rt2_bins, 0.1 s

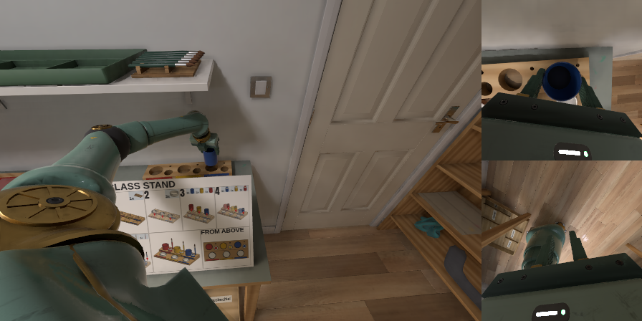R 361 -271 142, 5 0 -100, 0 -100 0, 30. L 526 608 138, 36 21 -91, 50 -86 0, 63. Base. Head 41 39. Camera 116 56 628, 58 51 -63, 66 -75 0

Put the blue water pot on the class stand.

0 128 128 128 128 128 128 186 128 128 122 128 128 128 122 128 128 128 128 128
